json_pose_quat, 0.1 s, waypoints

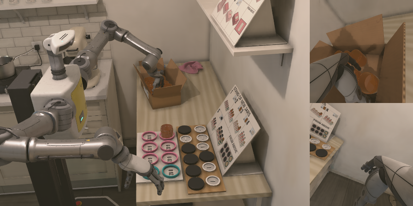R 446 -515 252, 0 0 -100, 99 -17 0, 104, tips 9 -10 133, 25 112 135, 6 113 135, -11 113 131. L 492 480 98, -12 -17 -98, -46 -86 21, 54, tips 11 -3 134, 16 -99 135, 7 -47 80, -11 -44 71. Base. Camera 539 -1391 1101, -3 86 -50, 100 1 -5
{"right": {"position": [0.446, -0.515, 0.252], "rotation": [0.000, -0.766, -0.643, -0.001], "gripper": 0.104, "thumb": [0.009, -0.010, 0.133], "index": [0.025, 0.112, 0.135], "middle": [0.006, 0.113, 0.135], "ring": [-0.011, 0.113, 0.131]}, "left": {"position": [0.492, 0.480, 0.098], "rotation": [0.097, 0.965, -0.242, -0.036], "gripper": 0.054, "thumb": [0.011, -0.003, 0.134], "index": [0.016, -0.099, 0.135], "middle": [0.007, -0.047, 0.080], "ring": [-0.011, -0.044, 0.071]}, "base": [0.000, 0.000, 0.000]}

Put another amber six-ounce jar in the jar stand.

{"right": {"rotation": [0.004, -0.766, -0.643, -0.002], "middle": [0.007, 0.113, 0.135]}, "left": {"position": [0.493, 0.480, 0.064], "rotation": [0.097, 0.965, -0.242, -0.035], "thumb": [0.010, -0.003, 0.134]}}
